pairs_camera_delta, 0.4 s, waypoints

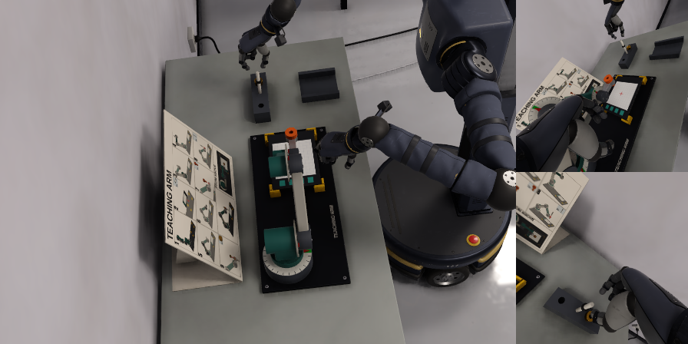R -9 -322 2018, 12 58 81, -99 12 5, 18, tips 15 24 124, 15 70 125, 6 43 74, -10 40 66, -21 39 60. L 207 -30 1729, 11 57 81, 85 37 -38, 41, tips 15 -19 124, 24 -75 125, 6 -75 125, -10 -41 66, -22 -39 59. Base. Camera 1625, -12 -57 -81

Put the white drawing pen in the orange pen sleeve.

R: position x=+9 y=+26 z=+35 rotation rx=+0.4 ry=+0.3 rz=-0.2 grip=+1 thumb thumb_x=+0 thumb_y=+0 thumb_z=+0 index index_x=+0 index_y=+0 index_z=+0 middle middle_x=+0 middle_y=+0 middle_z=+0 ring ring_x=+0 ring_y=+0 ring_z=+0 little little_x=+1 little_y=+0 little_z=+0 | L: position x=+0 y=+0 z=+0 rotation rx=+0.0 ry=+0.2 rz=+0.1 thumb thumb_x=+0 thumb_y=+0 thumb_z=+0 index index_x=+0 index_y=+0 index_z=+0 middle middle_x=-1 middle_y=+0 middle_z=+0 ring ring_x=+0 ring_y=+0 ring_z=+0 little little_x=+0 little_y=+0 little_z=+0 | base forward=+0 left=+0 turn_left=+0.0
